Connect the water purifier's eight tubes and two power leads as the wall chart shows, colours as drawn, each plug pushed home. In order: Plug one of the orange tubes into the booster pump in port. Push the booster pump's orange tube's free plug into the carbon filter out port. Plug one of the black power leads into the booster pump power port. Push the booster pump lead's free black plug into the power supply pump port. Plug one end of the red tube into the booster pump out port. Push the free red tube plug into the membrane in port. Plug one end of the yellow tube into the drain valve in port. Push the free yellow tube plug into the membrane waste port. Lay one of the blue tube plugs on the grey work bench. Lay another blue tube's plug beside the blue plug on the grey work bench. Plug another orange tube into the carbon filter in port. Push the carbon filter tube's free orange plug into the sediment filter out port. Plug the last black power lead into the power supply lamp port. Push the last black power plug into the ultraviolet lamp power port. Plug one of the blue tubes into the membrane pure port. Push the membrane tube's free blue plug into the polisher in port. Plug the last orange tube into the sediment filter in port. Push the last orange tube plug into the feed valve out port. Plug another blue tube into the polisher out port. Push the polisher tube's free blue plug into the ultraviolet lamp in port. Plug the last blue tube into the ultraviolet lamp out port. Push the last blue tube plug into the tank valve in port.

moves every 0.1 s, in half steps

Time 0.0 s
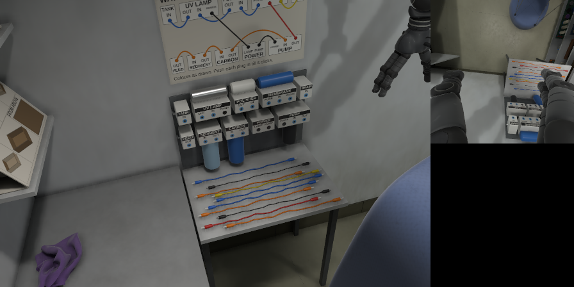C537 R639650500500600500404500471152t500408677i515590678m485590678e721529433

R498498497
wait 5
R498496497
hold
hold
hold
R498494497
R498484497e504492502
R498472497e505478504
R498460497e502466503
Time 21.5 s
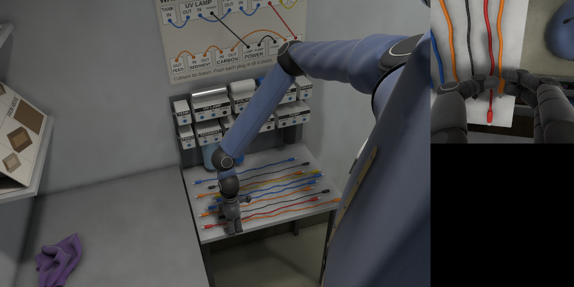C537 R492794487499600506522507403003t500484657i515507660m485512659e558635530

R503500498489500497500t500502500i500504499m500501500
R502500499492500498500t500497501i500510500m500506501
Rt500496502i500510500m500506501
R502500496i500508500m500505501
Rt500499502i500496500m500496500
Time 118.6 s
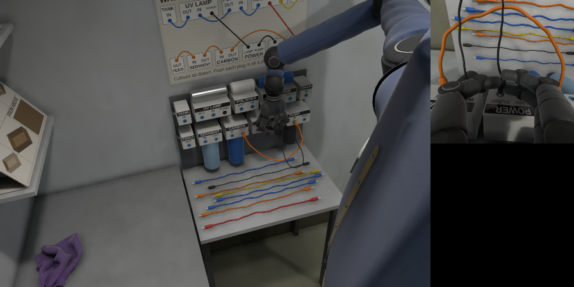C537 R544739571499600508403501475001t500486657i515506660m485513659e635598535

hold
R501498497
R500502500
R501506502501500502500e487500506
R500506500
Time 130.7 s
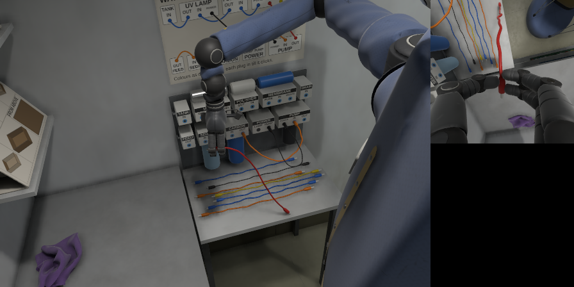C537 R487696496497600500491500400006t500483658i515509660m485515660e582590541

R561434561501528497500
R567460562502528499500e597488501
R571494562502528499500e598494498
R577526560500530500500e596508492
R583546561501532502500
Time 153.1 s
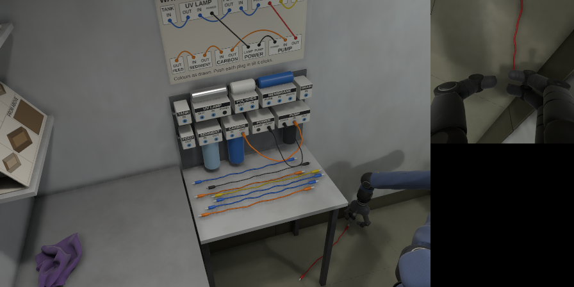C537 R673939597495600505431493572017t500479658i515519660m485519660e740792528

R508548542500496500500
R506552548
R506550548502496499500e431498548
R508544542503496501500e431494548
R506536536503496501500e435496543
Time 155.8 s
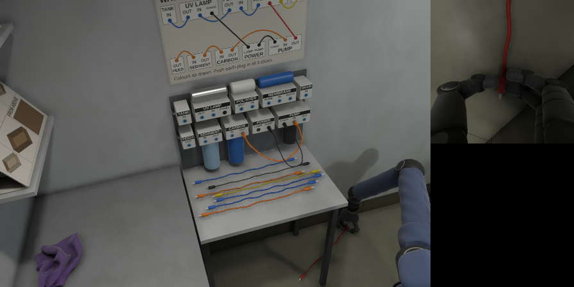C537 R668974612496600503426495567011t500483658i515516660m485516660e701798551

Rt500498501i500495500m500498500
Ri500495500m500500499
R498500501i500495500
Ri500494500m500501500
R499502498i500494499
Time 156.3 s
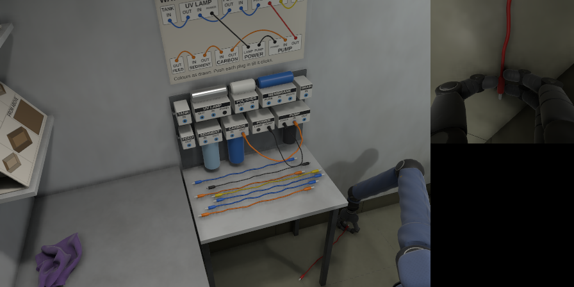C537 R668974613496600503426495567009t500481658i515510661m485515660e700798551

Ri500494499
R501500497i500497499
Rt500506498i500495497m500495498
R501502497t500511495i500491495m500491496
Rt500515492i500488492m500487493
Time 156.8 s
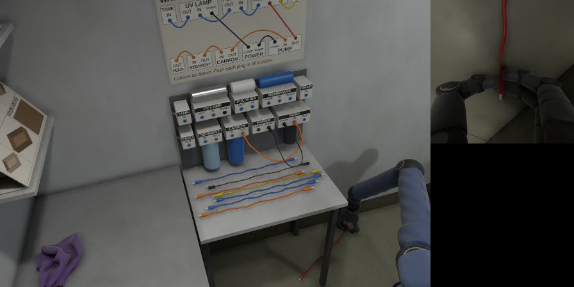C537 R668975612496600503426495567006t500482657i515508660m485514660e700798551

Ri500488493
Rt500514493
Rt500513494m500489494
Ri500488493
hold
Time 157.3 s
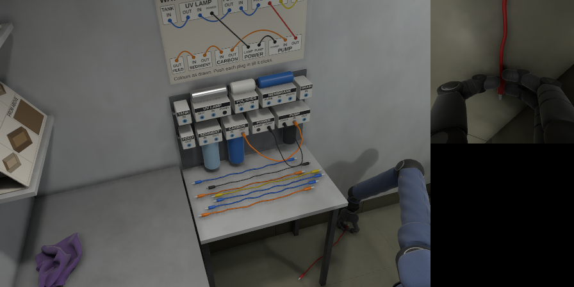C537 R668975613496600503426495567003t500485656i515508660m485514660e700798551

hold
hold
hold
hold
hold
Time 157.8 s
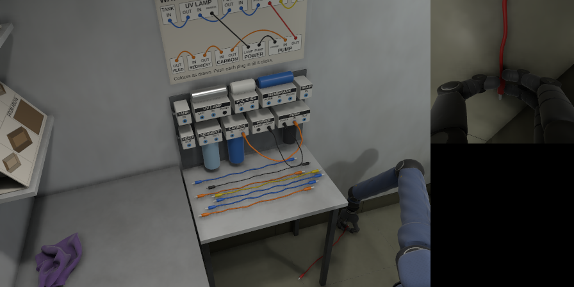C537 R668975613496600503426495567003t500485656i515508660m485514660e700798551

hold
hold
R501480494
R503460489
R501436483500498500500t500511495i500488494
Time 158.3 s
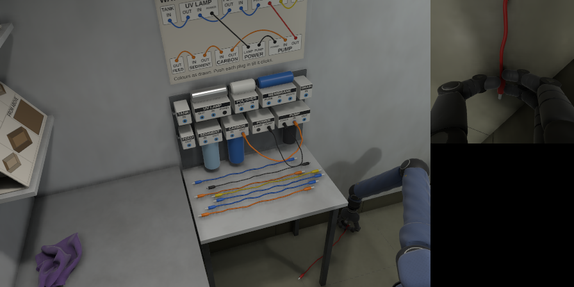C537 R668969611496600503426495567003t500486656i515508660m485514660e705796550

R497422476500496500500t500510495i500489494m500490495
R495416470499494498500i500488494m500489495e555464475
R495414465499490498500t500513493i500487492m500488495
R497412462499488498500i500486492
R497412462497488499500t500514492m500488494
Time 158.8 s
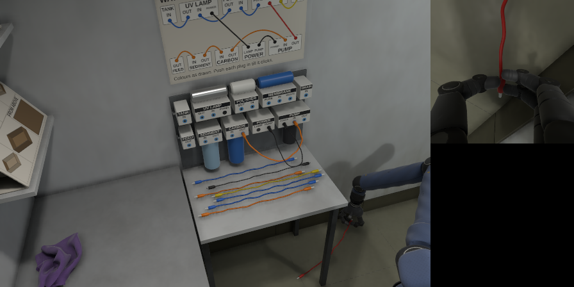C537 R667947602497600504420495560002t500485658i515507661m485512660e723786540

R499416461497488499500
R499418461499486498500
R500418462498484497500
R501416464496484498500
R502416466497486499500e537482468
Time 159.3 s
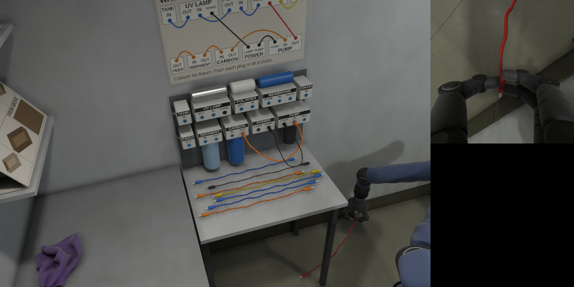C537 R668924592498600503413497549002t500485658i515507661m485512660e736778530

R502414466497486499500e537484468
R500414467496484498500e531482471
R501412471496484498500e526476474
R502414473498484497500e525480475
R503410475499484498500e520484478
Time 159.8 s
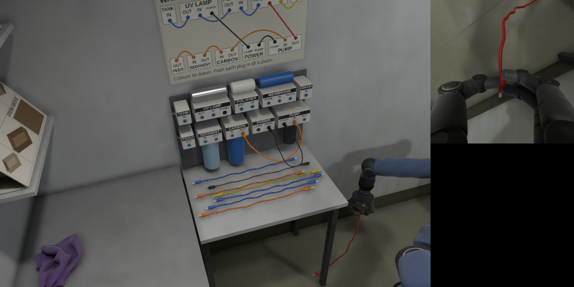C537 R668901584499600502407498536002t500485658i515507661m485512660e747772521

R500410474497486499500
R499412475496486498500
R499412475496488498500
R498416473497490499500
R499424475497490499500e505464485
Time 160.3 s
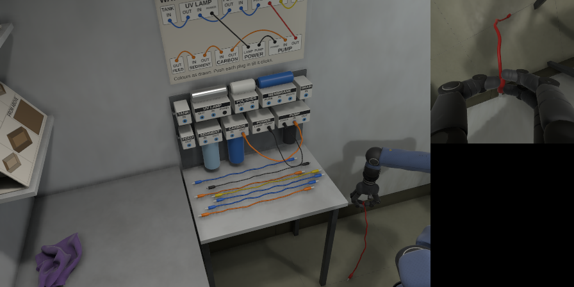C537 R669878577499600501403499525002t500485658i515507661m485512660e752766513

R499434479497492499500e495442489
R499450484497496499500e489438493
R500462488499498498500e489442493
R499480494e492468498
R501492497t500511494i500488493m500490495e497488499
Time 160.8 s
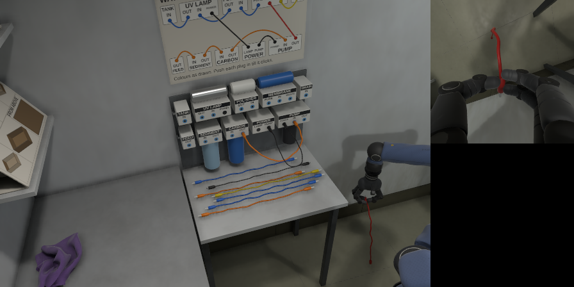C537 R669868574500600501402500521002t500485658i515507661m485512660e751752510

Rt500510495i500489494m500491496e498502504
Rt500512494i500488493m500490495
Rt500511494i500489493
Rm500491496
Rm500490495
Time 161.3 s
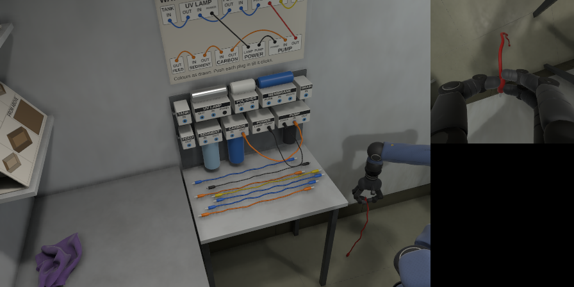C537 R669869574500600500402500521002t500485658i515507662m485512660e751752510

hold
hold
hold
R499494498
R499488498e498492501
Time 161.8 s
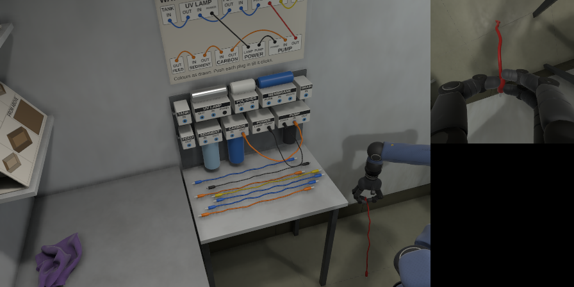C537 R669868574500600500402500521002t500485658i515507662m485512660e751752510

R500482500e499484503
R500474500e499480503
R499470498e498474504
R499464498e498470504
R500456500e499464503
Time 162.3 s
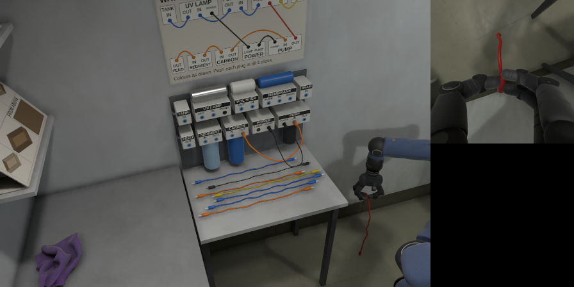C537 R669860574500600500402500521002t500485658i515507662m485512660e751745510

R500452500e498462501
R500452500e500464500
R499458498e499468503
R499460498e498466504
R499460498t500512493i500488492e498466504
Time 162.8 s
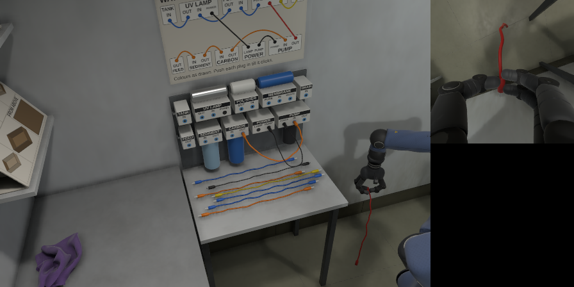C537 R669850574500600500402500521002t500485658i515507662m485512660e751734510

R499462498t500511494i500489493e498466504
R500462500e498466504
R500462500e499468503
R499462498e499468503
R499462498e499466503
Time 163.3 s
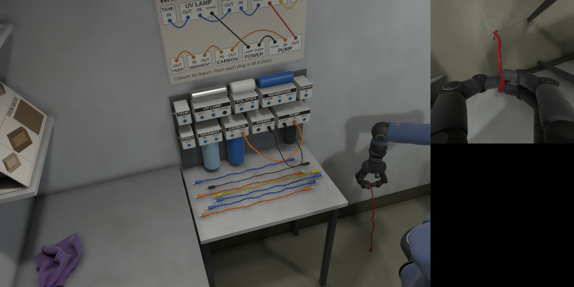C537 R669839574500600500402500521002t500485658i515507662m485512660e751724510

R499460498e498466504
R500460500e498466504
R500460500e499466503
R499460498e499466503
R499460498e499466503
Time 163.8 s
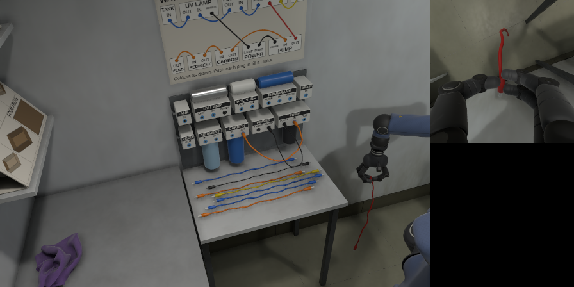C537 R669829574500600500402500521002t500485658i515507662m485512660e751714510

R499462498e498466504
R499462498e498466504
R499464498e498466504
R500462500i500488493e499468503
R502462499t500512493i500488492m500489494e499468503
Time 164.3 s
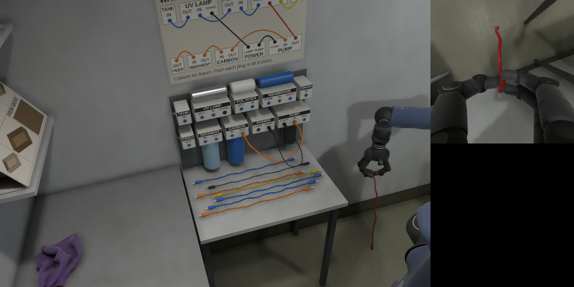C537 R669819574500600500402500521002t500485658i515507662m485512660e751704510

R501460497t500511494i500489493m500490495e499466503
R499458498i500489493e498464504
R499458498e498464504
R499460498e498464504
R499460498e498466504
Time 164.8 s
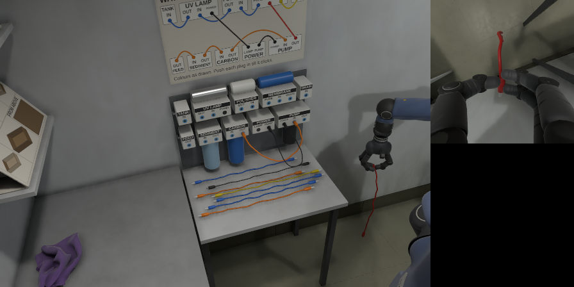C537 R669809574500600500402500521002t500485658i515507662m485512660e751694510

R500458500e498466504
R500458500e498466504
R499460498e498466504
R499460498e498466504
R499462498e498466504
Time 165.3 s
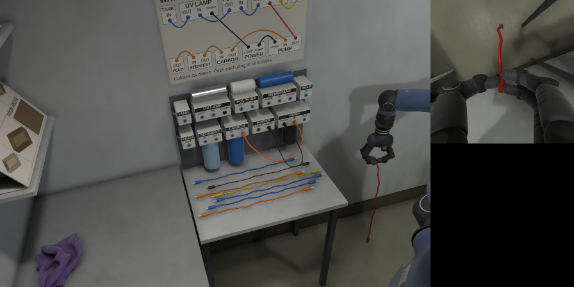C537 R669798574500600500402500521002t500485658i515507662m485512660e751684510

R499462498e498466504
R499462498e498468504
R501464497e499470503
R502462499e499468503
R500460500e498466504
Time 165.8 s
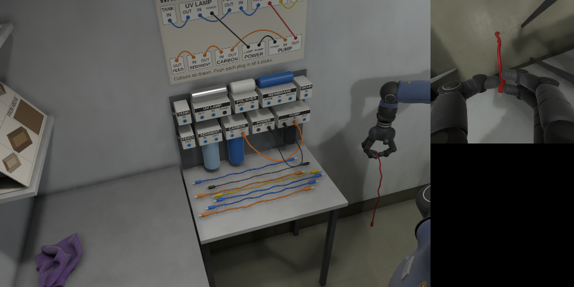C537 R669790574500600500402500521002t500485658i515507662m485512660e751674510

R499462498e498466504
R499464498e498468504
R499464498e498470504
R499466498e498472504
R499464498e498472504
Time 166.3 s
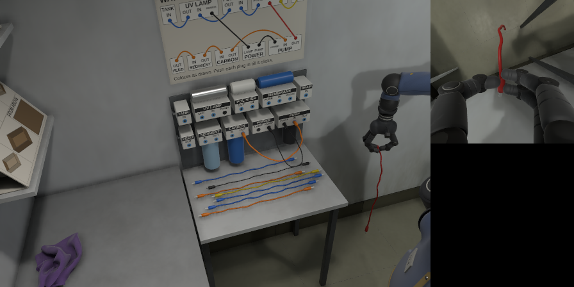C537 R669780574500600500402500521002t500485658i515507662m485512660e751665510

R501466497e498472504
R499466498t500513493i500487492m500489494e498470504
R499466498t500511494i500489493m500490495e498470504
R499468498e499472506
R501474497e497472507
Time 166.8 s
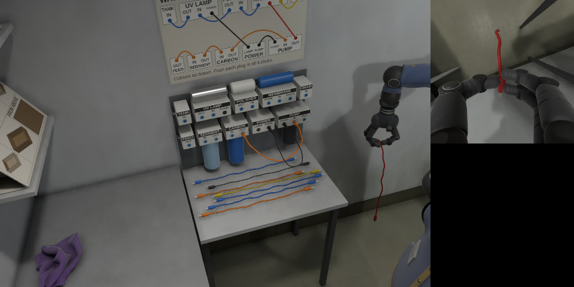C537 R669771574500600500402500521002t500485658i515507662m485512660e751656510

R500480500e497480507
R500488500e499494506
Rt500512494e499500503
Rt500511494
hold
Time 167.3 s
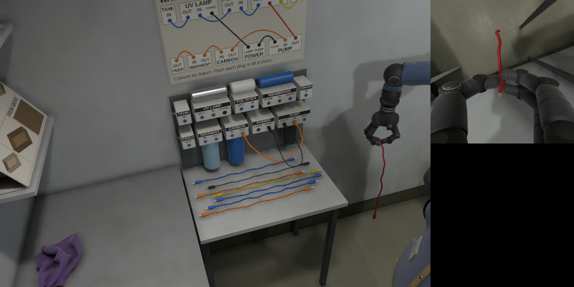C537 R669770574500600500402500521001t500485658i515507662m485512660e751653510

hold
hold
hold
hold
hold
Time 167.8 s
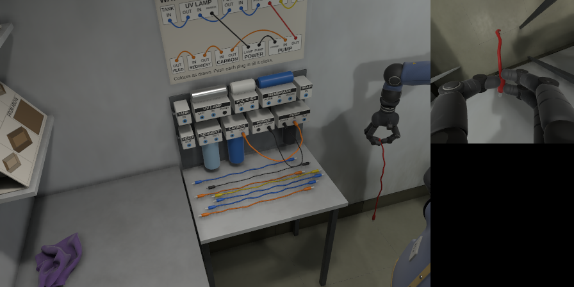C537 R669770574500600500402500521002t500485658i515507662m485512660e751653510

hold
R499492498
R499486498e498492504
R501478497e498482504
R501472497e498476504
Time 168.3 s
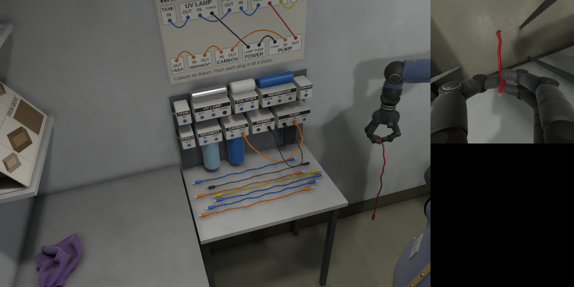C537 R669767574500600500402500521002t500485658i515507662m485512660e751650510

R499468498e498472504
R499462498e498468504
R499454498e499464503
R499448498e499460503
R499446498e499458503
